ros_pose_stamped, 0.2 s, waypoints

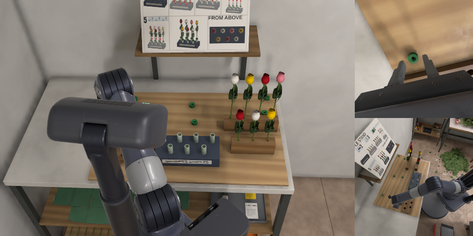R 597 -182 849, 0 0 -100, -71 -71 1, 42. Base. Camera -423 293 2014, 54 -43 -72, -66 -75 -5
pose: {position: {x: 0.5973, y: -0.1825, z: 0.8493}, orientation: {x: 0.924, y: -0.383, z: -0.002, w: 0.003}}
gripper: {position: 0.0419}
base: {forward: 0.0000, left: 0.0000, turn_left: 0.000}

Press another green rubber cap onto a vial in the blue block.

pose: {position: {x: 0.5982, y: -0.1818, z: 0.8495}, orientation: {x: 0.924, y: -0.383, z: 0.001, w: 0.002}}
